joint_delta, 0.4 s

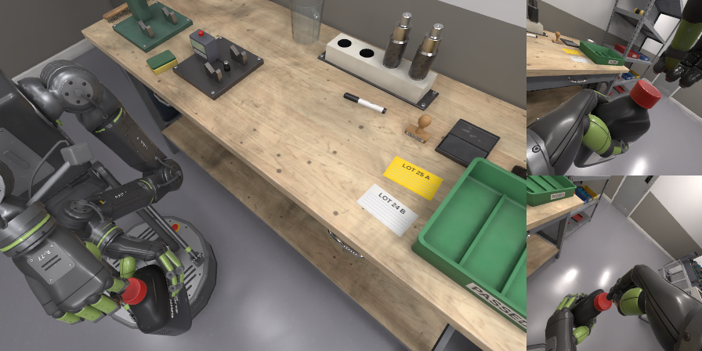R joints 116 7 -91 97 80 -91 92, 450 65 390, -1 0 -100, 100 -4 -1, 0, tips 13 57 116, 21 48 124, 3 53 124, -12 55 121, -29 57 110. L joints 16 9 -48 133 -43 -98 116, 453 74 255, 80 -37 -48, -44 -90 -3, 51, tips 14 -6 124, 21 -72 125, 3 -73 125, -13 -72 122, -28 -72 109. Torso joints 429. Camera 701 176 834, -42 33 -85, 72 69 -9

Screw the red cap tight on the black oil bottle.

R480500485519478510522550t502455508i500534501m501529501r499527500l501526499 L501498501503500497497485t502464494i500518496m501510496r500504499l499502500
